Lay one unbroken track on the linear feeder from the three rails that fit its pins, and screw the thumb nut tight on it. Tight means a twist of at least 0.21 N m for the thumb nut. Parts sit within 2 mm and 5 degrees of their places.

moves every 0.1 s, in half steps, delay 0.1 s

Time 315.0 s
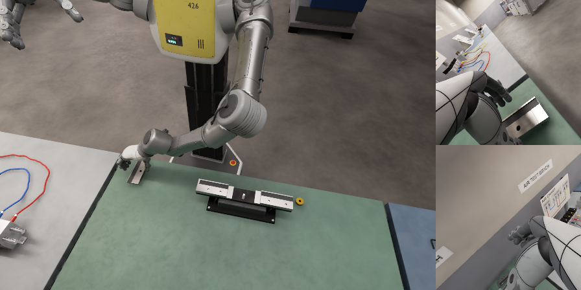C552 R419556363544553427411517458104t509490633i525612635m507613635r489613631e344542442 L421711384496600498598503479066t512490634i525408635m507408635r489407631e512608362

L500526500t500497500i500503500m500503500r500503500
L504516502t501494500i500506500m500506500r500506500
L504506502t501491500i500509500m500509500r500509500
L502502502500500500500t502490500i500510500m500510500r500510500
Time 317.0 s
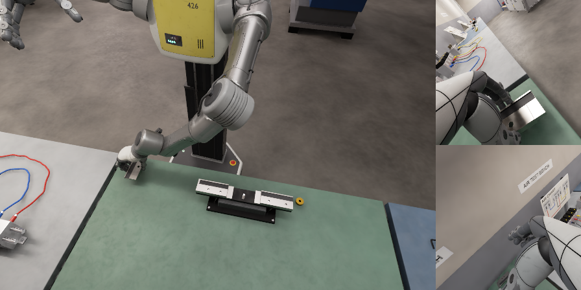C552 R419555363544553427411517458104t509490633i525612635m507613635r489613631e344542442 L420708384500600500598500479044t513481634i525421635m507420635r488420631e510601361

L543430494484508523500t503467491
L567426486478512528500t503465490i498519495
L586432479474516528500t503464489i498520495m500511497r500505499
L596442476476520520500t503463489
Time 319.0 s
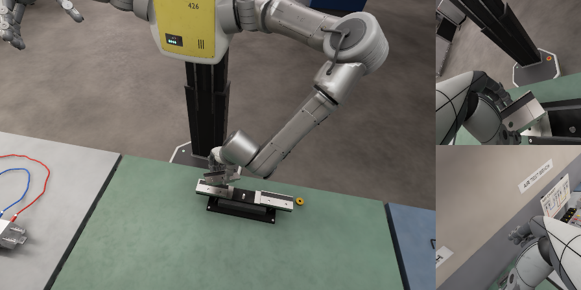C552 R420555363544553427411517458104t509490633i525612635m507613635r489613631e344542442 L513679354493597477521479404044t513481634i524421635m506420635r488420631e574569368

L569526472526544482500t502464489e462542477
L554532481523540488500t502464489
L537534487519534492500t502464489
L523534494512526495500t502464489
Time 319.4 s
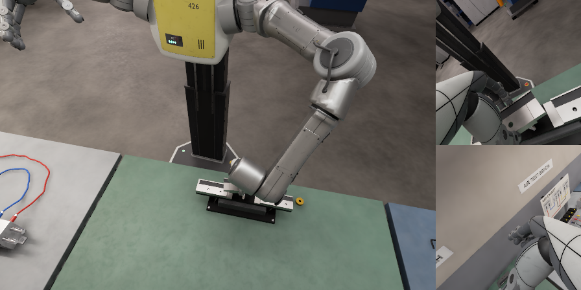C552 R420556363544553427411517458104t509490633i525612635m507613635r489613631e344542442 L526685349498600496490495401044t513481634i524421635m506420635r488420631e569577364

L510526497506518497500t502464489
Lt502464489
Lt502464489
L500498502498500498500t502464489
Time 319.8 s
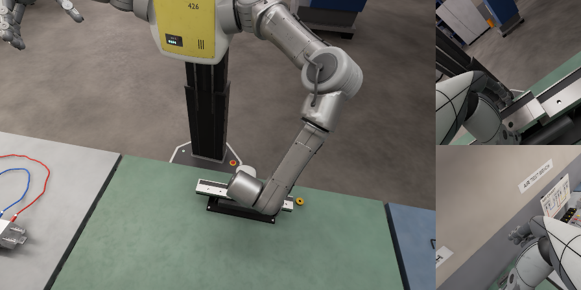C552 R420555363544553427411517458104t509490633i525612635m507613635r489613631e344542442 L529690348500600500479500402044t513481634i524421635m506420635r488420631e566581363

Lt502464489
L500498504t502464489
L499498506500502500500t502464489
L499502506t502464489
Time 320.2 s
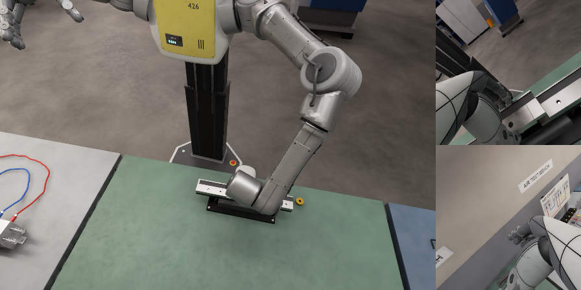C552 R420555363544553427411517458104t509490633i525612635m507613635r489613631e344542442 L529690348500600500479500402044t513481634i524421635m506420635r488420631e565581363

L498506504t501464489
L500510504t501464489
L500510504t501464489
L500508504t501464489
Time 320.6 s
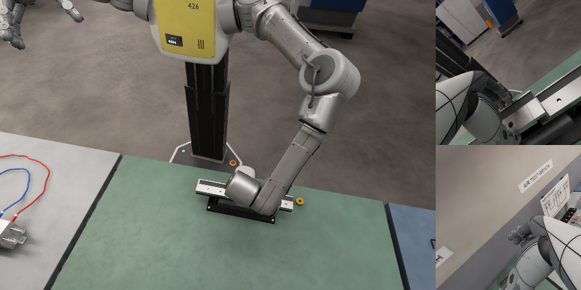C552 R420555363544553427411517458104t509490633i525612635m507613635r489613631e344542442 L528692349500600500478500402044t513481634i524421635m506420635r488420631e565582362

L500502502t501464489
Lt501464489
Lt501464489
Lt501464489
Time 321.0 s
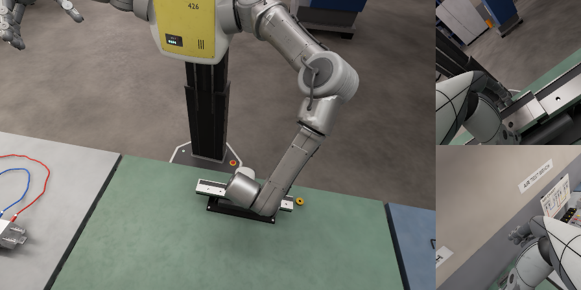C552 R420555363544553427411517458104t509490633i525612635m507613635r489613631e344542442 L528693349500600500478500402044t513481634i524421635m506420635r488420631e564583362

Lt501464489
Lt501464489
Lt501464489
L498496504t501464489
Lt501464489
Lt501464489
Lt501464489
Lt501464489
L500502502t501464489
L500508502t500464489
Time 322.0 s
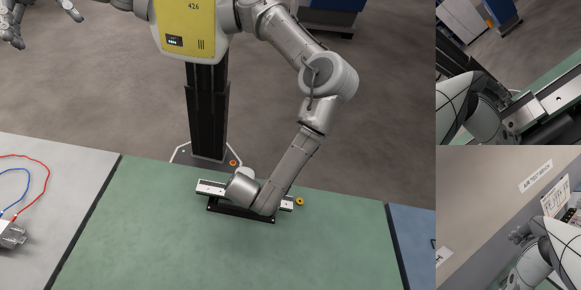C552 R420555363544553427411517458104t509490633i525612635m507613635r489613631e344542442 L528693349500600500478500402044t513481634i524421635m506420635r488420631e564583362

L500510502t500464489
L500510502t500464489
L500510502t500464489
L500510504t500464489
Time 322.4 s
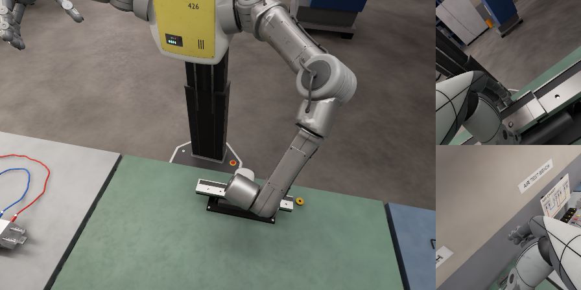C552 R420555363544553427411517458104t509490633i525612635m507613635r489613631e344542442 L528696349500600500478500402044t513481634i524421635m506420635r488420631e564585362

L500508504498500500500t500464489
L500506502t500464489
L500504502t500464489
Lt500464489
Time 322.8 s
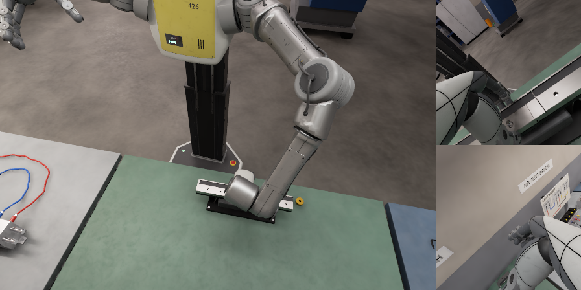C552 R420555363544553427411517458104t509490633i525612635m507613635r489613631e344542442 L528698349500600500478500402044t513481634i524421635m506420635r488420631e563586362

Lt500464489
Lt500464489
Lt500469492i499517496m500510497r501504499
Lt499487498i500507499m500504499r500502500
L500498502t500501500i500499500m499500500r499500500
Lm500499500r500499500
L500498502m500499500r500499500
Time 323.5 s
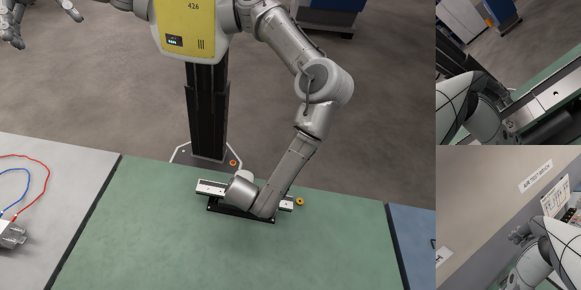C552 R420555363544553427411517458104t509490633i525612635m507613635r489613631e344542442 L528698349500600499478500402048t513483634i525419635m506419636r488419631e563586362

Lt500500499i500499500m500499500r500499500
Lt500501500i500498500m500498500r500497500
Lt499505500i500494500m500495500r500494500
Lt499507500i500492500m500492500r500492500
Lt499505500i500493500r500493500
Lt500501500i500497500r500497500
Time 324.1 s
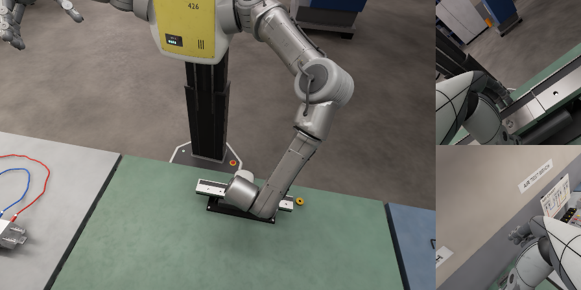C552 R420555363544553427411517458104t509490633i525612635m507613635r489613631e344542442 L528698349500600499478500402061t512489634i525411635m506412636r488411631e563586362

L500496502
L500480502
L500462502500498500500
L500460502498484500500
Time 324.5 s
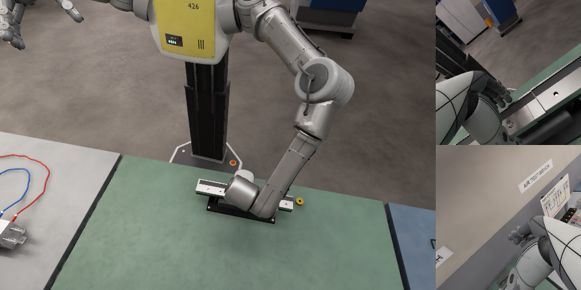C552 R420555363544553427411517458104t509490633i525612635m507613635r489613631e344542442 L528695349500600499478499402063t512489634i525410635m506410636r488410631e564584362

L502470504496466500500t500498500i500501500m500502500r500501500
L504474504494454501500t501494500i500505500m500505500r500505500
L504474504494446501500m500505500
L505470506492436503500t501495500i500505500m500505500r500505500e558476529
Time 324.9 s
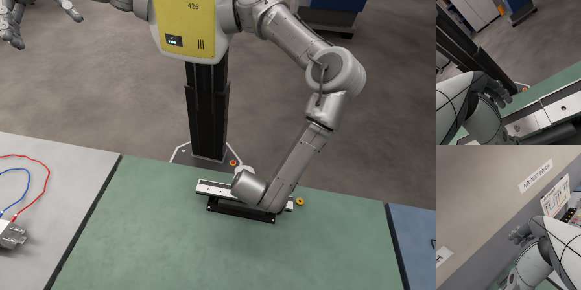C552 R420555363544553427411517458104t509490633i525612635m507613635r489613631e344542442 L528689349501600496502496400056t513485634i525413636m506413636r488413631e573580366

L507466507487430507500t501496500i500505500m500504500r500504500e571468540
L509462507485426509500t500492499i500505499m500503499
L513462509485422511500t500501500i500501500m500501500
L517460511485422513500t500499500i500501500m500501500
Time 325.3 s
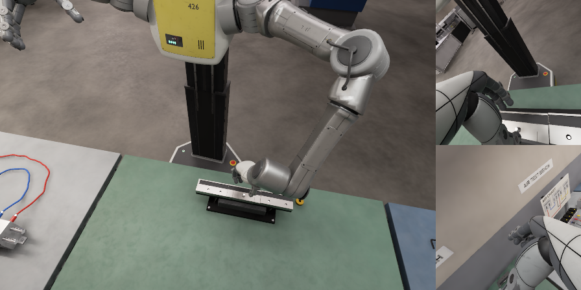C552 R420555363544553427411517458104t509490633i525612635m507613635r489613631e344542442 L530683349501599488550489414043t514478634i525419635m506418635r488417632e589573376

L519462512485422515500t500502500i500499500
L521462512485424517500
L525464512484424519500t500501500
L527464512486424521500
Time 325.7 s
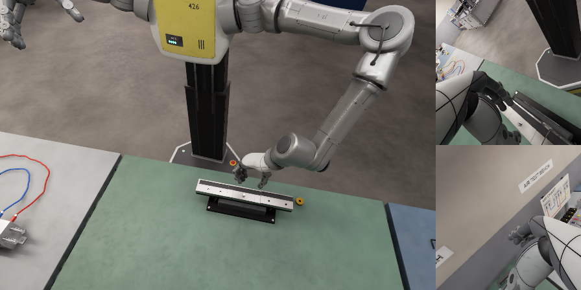C552 R420555363544553427411517458104t509490633i525612635m507613635r489613631e344543442 L534675350501597478589489455046t514480634i525418635m506419635r488417632e606568393

L531466513488424521500
L531470513490426519500
L531474513494432518500
L527478510497442516500
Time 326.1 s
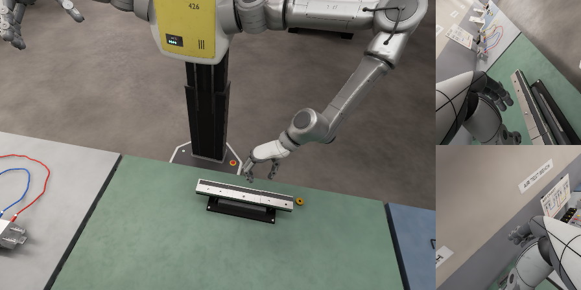C552 R420555363544553427411517458104t509490633i525612635m507613635r489613631e344543442 L540669352502596472600500507046t514480634i525418635m506419635r488417632e617566411

L523484508497456512500
L519490508497466508500
L517490508497470508500
L517490508497470508500
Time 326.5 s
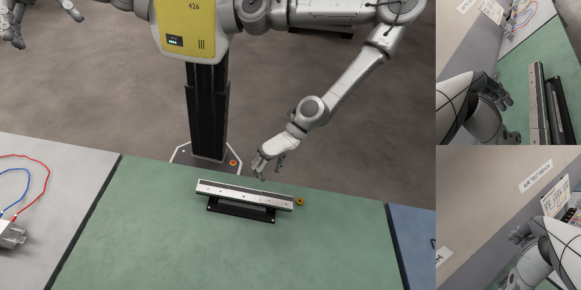C552 R420555363544553427411517458104t509490633i525612635m507613635r489613631e344543442 L545666353503596472593508537046t514480634i525418635m506419635r488417632e622568421

L523490508497464508500
L535488511497448512500
L547488514497432516500
L555494515496424520500
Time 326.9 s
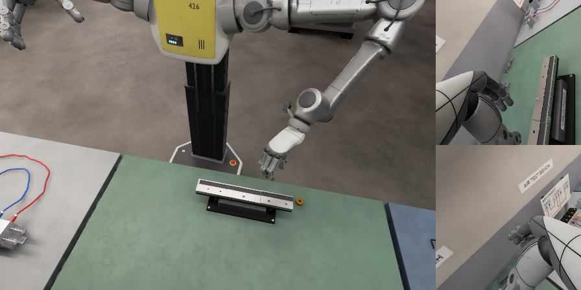C552 R420555363544553427411517458104t509490633i525612635m507613635r489613631e344543442 L552664354505596471576515564046t514480634i525418635m506419635r488417632e623565426

L557502513496422520500
L561514511494422518500
L563526509495420516500
L562538507495422516500
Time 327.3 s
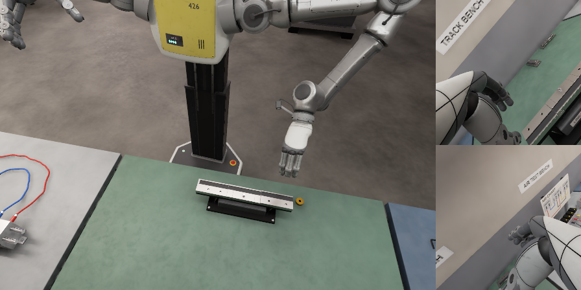C552 R420555363544553427411517458104t509490633i525612635m507613635r489613631e344543442 L564665356507596472529525592046t514480634i525418635m506419635r488417632e623566427

L560552505495422516500e513584487
L554564503493424513500
L548574500493428513500
L536580497493436513500
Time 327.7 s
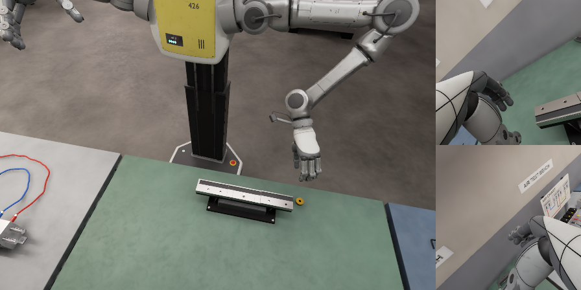C552 R420555363544553427411517458104t509490633i525612635m507613635r489613631e344542442 L576676356510596472474529592046t514480634i525418635m506419635r488417632e625584425

L529580492497444512500
L521578490505452512500
L513574489509460511500
L507566489507470509500
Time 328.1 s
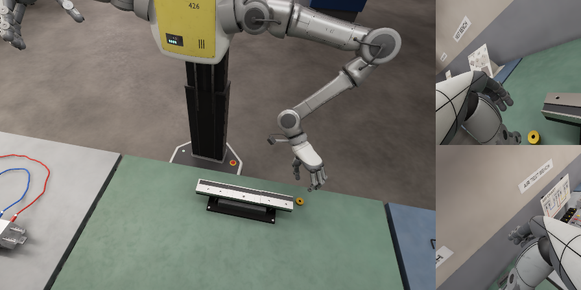C552 R420555363544553427411517458104t509490633i525612635m507613635r489613631e344542442 L582692354510597476439525575046t514480634i525418635m506419635r488417632e623602422

L503550492505480506500e483548483
L500526496
hold
hold
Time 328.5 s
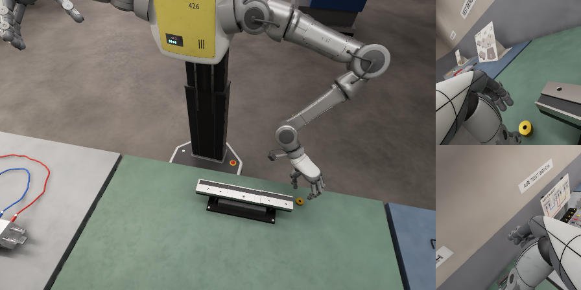C552 R420555363544553427411517458104t509490633i525612635m507613635r489613631e344542442 L583701353509598480429520568046t514480634i525418635m506419635r488417632e622608420

hold
hold
L503518494512498505500
L507540487521498510500
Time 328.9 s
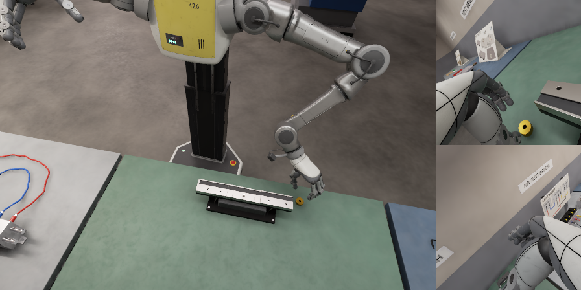C552 R420555363544553427411517458104t509490633i525612635m507613635r489613631e344542442 L583701353509598481429520568046t514480634i525418635m506419635r488417632e621609420

L508550483527500512500
L505546486525500512500
L503538492517500508500
L500530500t500499500i500501500m500502500r500502500
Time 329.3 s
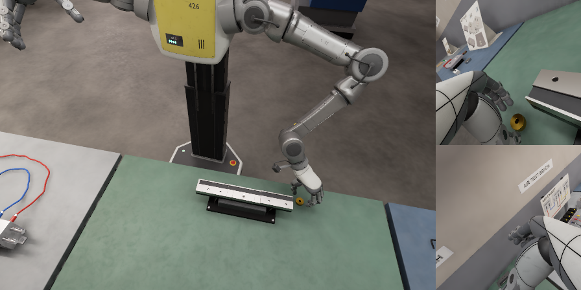C552 R420555363544553427411517458104t509490633i525612635m507613635r489613631e344542442 L584712350500600499428501569046t514480634i525418635m506419635r488417632e619611417

L498518504t501496500i500504500m500505500r500506500
L500508504498500500500t501492500i500508500m500508500r500509500
Lt502490501i500510501m500510500r500510500
Lt501491500i500511500r500506500
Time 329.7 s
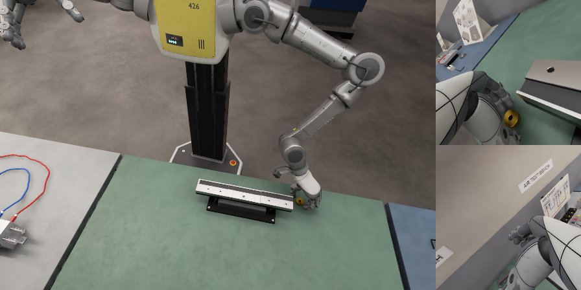C552 R420555363544553427411517458104t509490633i525612635m507613635r489613631e344542442 L584716350500600500428500569034t514475634i525424635m506426635r488425632e619613417

L498498502t501492500i500505500m500505500r500506500
Lt500500499m500501500r500505500
Lt501485495i499509497m500504498r500505500
Lt503470489i498518494m500509496
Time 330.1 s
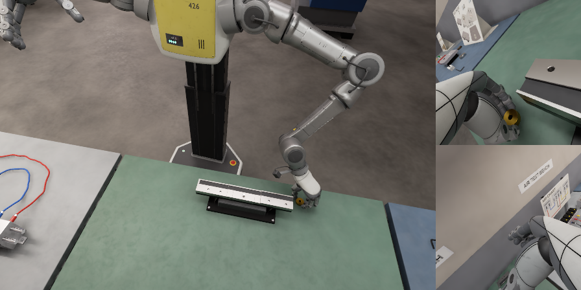C552 R420555363544553427411517458104t509490633i525612635m507613635r489613631e344542442 L584716350500600500428500569025t515471634i525429636m506431636r488433632e619614417

Lt505460483i497524491m500512495
Lt504461482i497524490
L500492502t504462483i497526490m500513495r500502500
L500464502t504465485i497525490m500512495e504472494
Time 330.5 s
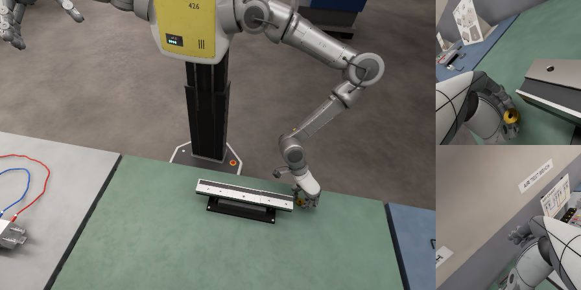C552 R420555363544553427411517458104t509490633i525612635m507613635r489613631e344542442 L584716350500600500428500569020t516467633i526429636m506431635r488435632e619613417

L498438502t503468487i496523492m500511496e510450495
L498446502t503472489i495520493m499509497
Lt502475491i495518494m499508497
L500494504t502478492i496517494m500507497
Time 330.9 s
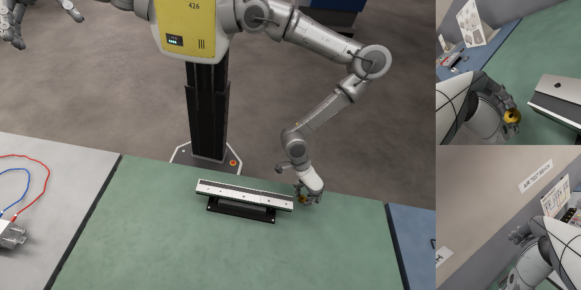C552 R420555363544553427411517458104t509490633i525612635m507613635r489613631e344542442 L584707350500600500428500569020t516467633i526429636m506432635r488437632e620606417

Lt502479493
L500492502t501481494i498517495m500506498
L496464504490500495500t501480494
L490432505481500492500t502479493
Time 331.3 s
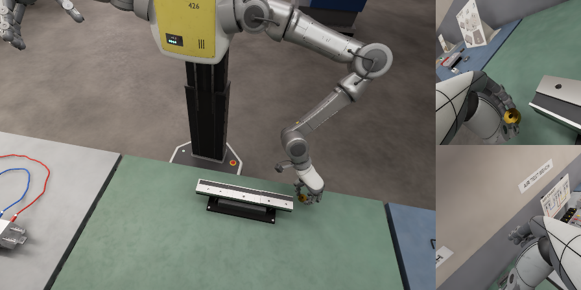C552 R420555363544553427411517458104t509490633i525612635m507613635r489613631e344542442 L584706350500600500428501569021t516468634i526430636m506432635r488437632e621605417

L477414506473500490500t502479493
L465412505469500487500t502479494
L448418504471500489500t502479493e495510492
L434424502474500494500t502478493e486524481
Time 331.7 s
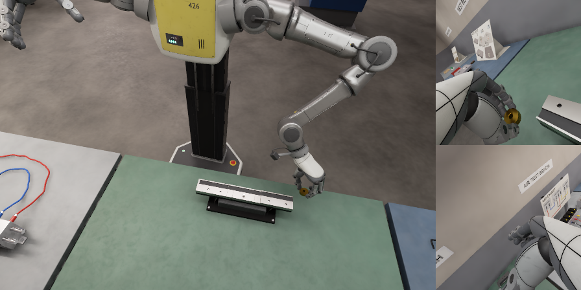C552 R420555363544553427411517458104t509490633i525612635m507613635r489613631e344542442 L580689350508598480429519567021t516468634i526430636m506433635r488437632e622602418

L418436499482500498500t502479493e478538470
L406452496492502503500t502479493e471548461
L398468495497502508500t502479493e460562454
L394482495501502508500t501479493e450570448
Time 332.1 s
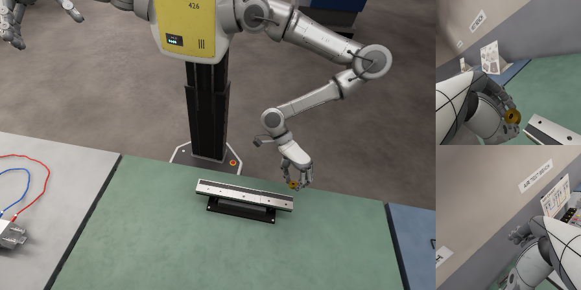C552 R420555363544553427411517458104t509490633i525612635m507613635r489613631e344542442 L563678349508595471429526566021t516468634i526430636m506433635r488437632e617611411

L394496495509500509500t501479493e441570441
L396508493519500510500t501479493e433564438
L405520490527500508500t501479493e429556440
L412530491532502505500t501479493e429548444
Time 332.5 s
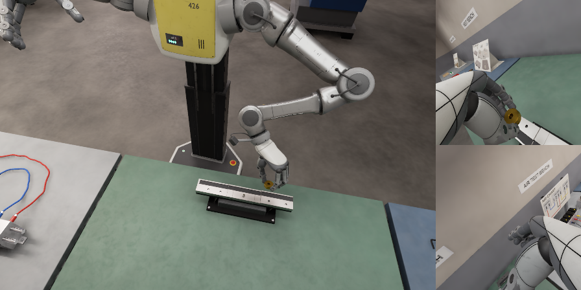C552 R420555363544553427411517458104t509490633i525612635m507613635r489613631e344542442 L541678347501598479428515567021t516468634i526430636m506433635r488437632e604624400

L430534492528502502500t501479493e436538454
L450534496522500502500t501479493e451528468
L472532500514500501500t501479493
L488526503508500501500t501479493m501505498
